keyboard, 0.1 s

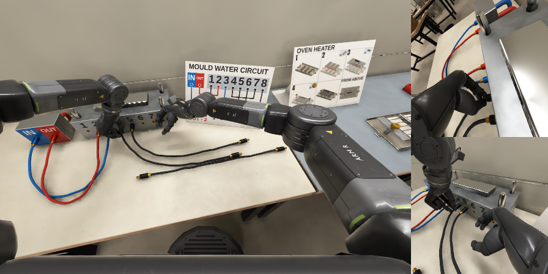R -177 499 432, -55 77 -33, -52 0 86, 34, tips 14 23 125, 24 71 125, 6 72 125, -10 40 66, -21 39 60. L -365 531 429, 15 98 13, 85 -20 48, 3, tips 15 -32 125, 25 -49 125, 7 -51 127, -10 -42 56, -22 -42 51. Base. Head 0 52. Camera 588, 0 79 61, 100 0 0

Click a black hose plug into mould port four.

R> x1 L> x3 thumb -2 15 11 index 4 -13 6 middle 1 -12 7 ring 1 3 2 little 0 0 2
